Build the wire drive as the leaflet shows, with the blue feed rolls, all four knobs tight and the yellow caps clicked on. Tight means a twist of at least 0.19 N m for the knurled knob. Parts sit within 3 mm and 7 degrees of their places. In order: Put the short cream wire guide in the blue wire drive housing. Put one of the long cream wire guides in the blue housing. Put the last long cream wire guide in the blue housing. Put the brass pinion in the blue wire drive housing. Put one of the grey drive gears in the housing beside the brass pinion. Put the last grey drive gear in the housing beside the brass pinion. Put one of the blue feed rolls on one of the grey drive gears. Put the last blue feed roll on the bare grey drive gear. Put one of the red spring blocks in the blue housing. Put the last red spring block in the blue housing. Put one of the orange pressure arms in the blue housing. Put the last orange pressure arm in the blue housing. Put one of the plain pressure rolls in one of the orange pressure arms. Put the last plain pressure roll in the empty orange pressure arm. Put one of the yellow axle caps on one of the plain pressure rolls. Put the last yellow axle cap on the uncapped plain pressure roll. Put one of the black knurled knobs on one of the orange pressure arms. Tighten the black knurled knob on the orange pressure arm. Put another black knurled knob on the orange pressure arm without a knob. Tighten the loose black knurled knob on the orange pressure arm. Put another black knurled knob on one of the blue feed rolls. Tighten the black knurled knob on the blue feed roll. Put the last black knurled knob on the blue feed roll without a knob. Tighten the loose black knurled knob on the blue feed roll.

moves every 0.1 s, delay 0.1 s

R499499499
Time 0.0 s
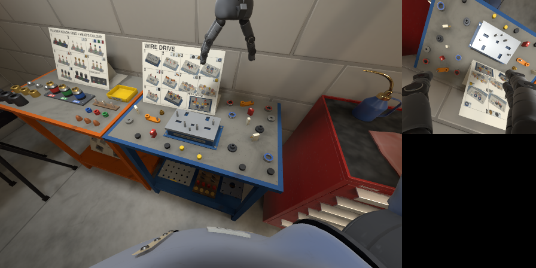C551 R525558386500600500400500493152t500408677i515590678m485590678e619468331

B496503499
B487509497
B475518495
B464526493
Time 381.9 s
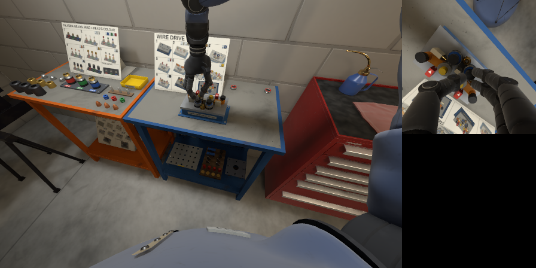C551 R498602391500600500409500457010t500483677i515515678m485516678e591476349

R497498500500449500500e491488494
R497498499500449500500
R498498500500449500500e490487494
R498498500500450500500
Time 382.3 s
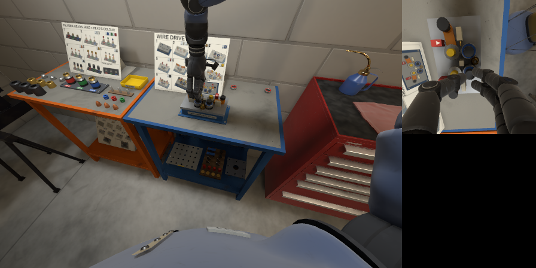C551 R497602392500600500471500404010t500483677i515515678m485516678e588470346

R497498499500450500500e489487493
R497499498501449500500
R498498498501449500500e489487492
R499498498500449500500
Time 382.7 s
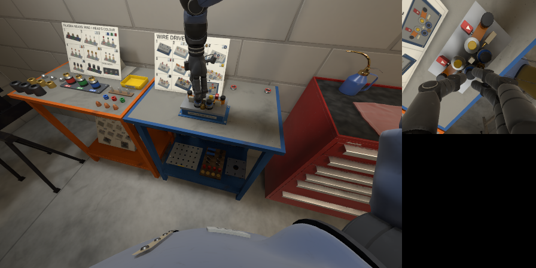C551 R496602392500600500535500406010t500483677i515515678m485516678e583464343

R499498498500449500500e488488492
R499499498500450500500
R498499497500450500500e487488491
R499499497500449500500
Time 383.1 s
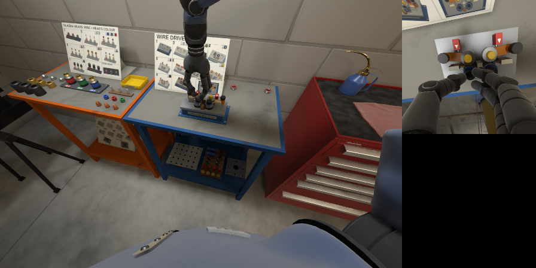C551 R496602392500600500593500463010t500483677i515515678m485516678e577458339

R500498498500449500500e486487490
R499498498500449501500
R499498498500450500500
R500499498500449500500e483489490
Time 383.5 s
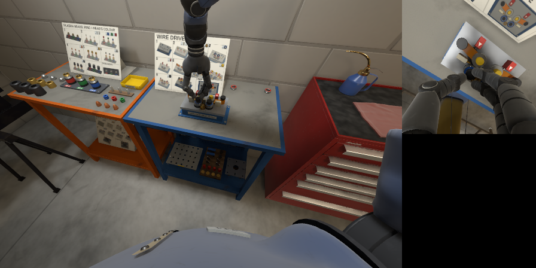C551 R496602391500600500593500537010t500483677i515515678m485516678e571452335

R500499498500448500500
R500499497500449500500
R501501497500456500500e503503504
R501503498500468500500e521516517
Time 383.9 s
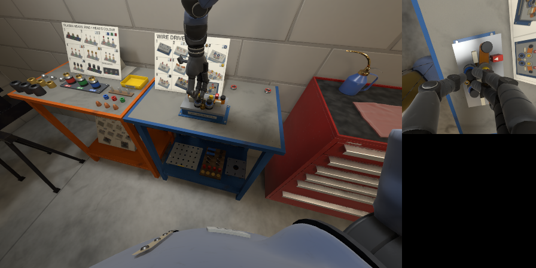C551 R497602390501600500544500590010t500483677i515515678m485516678e564447330

R501506499500489500500e527524523
R499507499500509500500e525528524
R497504499500527500500e523527521
R497500499500539500500
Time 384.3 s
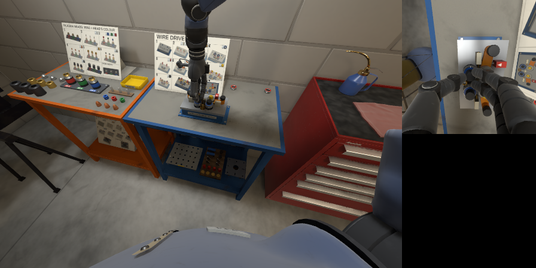C551 R497604390500600500532500595010t500483677i515515678m485516678e574455337

R497500499500546499500
R498501500500550499500i500501500m500499500
R498501500500552500500e511518513
R499501500500552500500t500501499m500498500
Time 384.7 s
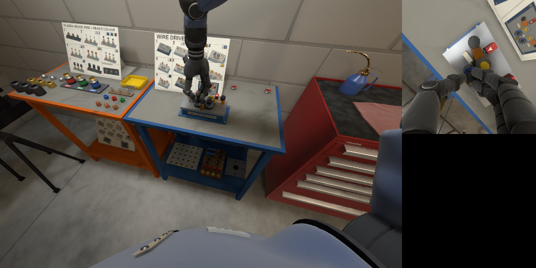C551 R496604391500600500587500550010t500483677i515515678m485517678e580462342

R499501500500552500500
R499501501500552500500m500498500e508517511
R499501501500552500500i500502501
R499501500500552500500
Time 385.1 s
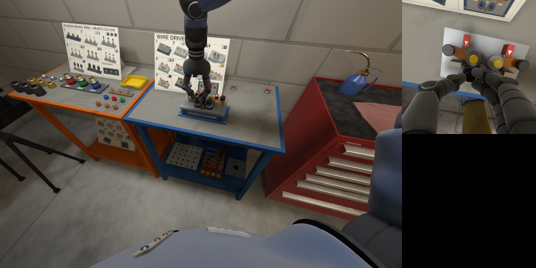C551 R496604391499600500599500487011t500482677i515515677m485516678e585468346

R500501500500553500500e508517509
R501501500500553500500m500498499
R500501499500552499500t500502500m500497499
R500501499500552499500e506516509
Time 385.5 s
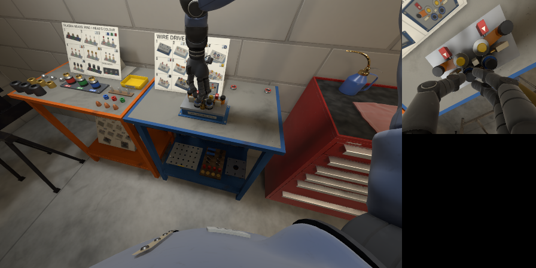C551 R497604392499600500555501417011t500482676i515516678m485516678e589474349

R500501500500552500500
R501500500500552500500e507515507
R501501499500552500500
R500501499500551499500i500499500e505514507
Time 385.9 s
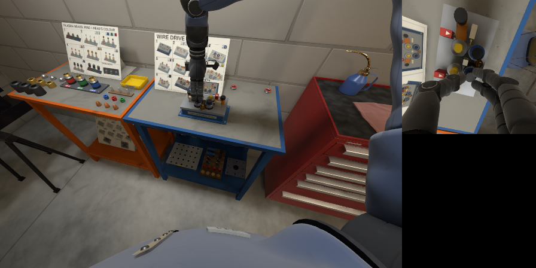C551 R497604392499600500484500401011t500483677i515517678m485516678e593480352

R501501499500551499500t500502499
R500501498500550500500e505514507
R500501498500550500500m500496499
R500500498500550500500i500498500e504513506
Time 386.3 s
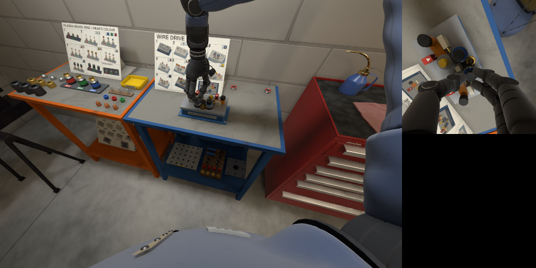C551 R498605392499600501422500437011t500483676i515517678m485516678e595486354

R500501498500550500500t500502500
R499501498500550500500e503513505
R499501498499550500500i500497499
R499500498499550499500m500496499
